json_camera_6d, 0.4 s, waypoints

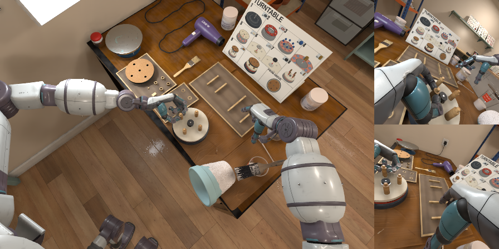R 262 0 877, -16 37 91, -21 -92 34, 85, tips 21 -14 152, 21 130 153, 9 54 93. L -20 -33 927, 70 69 18, -63 71 -31, 4, tips 24 -40 133, 27 -73 135, 9 -55 82. Base. Camera 1695, -1 -34 -94
{"right": {"position": [0.262, 0.000, 0.877], "rotation": [-0.965, 0.140, -0.221, -0.211, -0.917, 0.337], "gripper": 0.085, "thumb": [0.021, -0.014, 0.152], "index": [0.021, 0.130, 0.153], "middle": [0.009, 0.054, 0.093]}, "left": {"position": [-0.020, -0.033, 0.927], "rotation": [0.341, -0.101, -0.935, -0.631, 0.713, -0.307], "gripper": 0.004, "thumb": [0.024, -0.040, 0.133], "index": [0.027, -0.073, 0.135], "middle": [0.009, -0.055, 0.082]}, "base": [0.000, 0.000, 0.000]}

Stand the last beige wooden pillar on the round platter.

{"right": {"position": [0.262, 0.000, 0.877], "rotation": [-0.965, 0.140, -0.221, -0.211, -0.917, 0.337], "gripper": 0.085, "thumb": [0.022, -0.013, 0.152], "index": [0.021, 0.130, 0.153], "middle": [0.009, 0.054, 0.093]}, "left": {"position": [-0.021, -0.032, 0.930], "rotation": [0.341, -0.101, -0.935, -0.631, 0.713, -0.307], "gripper": 0.000, "thumb": [0.025, -0.043, 0.132], "index": [0.027, -0.070, 0.134], "middle": [0.009, -0.055, 0.082]}, "base": [0.000, 0.000, 0.000]}
